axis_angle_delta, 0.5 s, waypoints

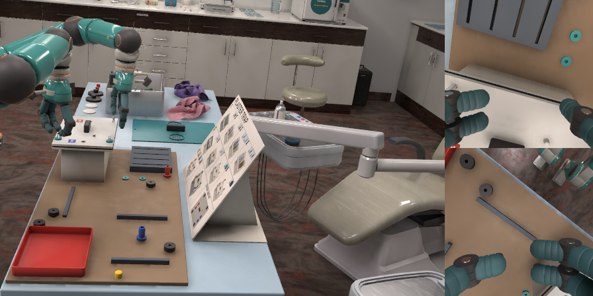R 353 -90 200, 0 -1 -100, -64 77 -1, 19, tips 0 -19 130, 12 17 131, -12 17 131. L 495 142 174, -8 2 -100, 23 -97 -3, 63, tips 0 47 145, 12 -33 133, -12 -34 135. Base. Camera 571 -1431 720, 14 92 -37, 99 -11 10

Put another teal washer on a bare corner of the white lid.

right position: 0.0 0.0 0.0; rotation: -0.72 -0.52 -0.47 0.1; gripper: 2.0; thumb: 0.0 0.0 0.0; index: 0.0 -0.1 0.0; middle: 0.0 0.0 0.0
left position: 3.7 -8.6 -7.1; rotation: 0.07 0.16 0.98 7.6; gripper: 3.2; thumb: 0.0 -2.0 -1.6; index: 0.0 1.3 -0.3; middle: 0.0 1.4 -0.4
base: 0.0 0.0 0.0
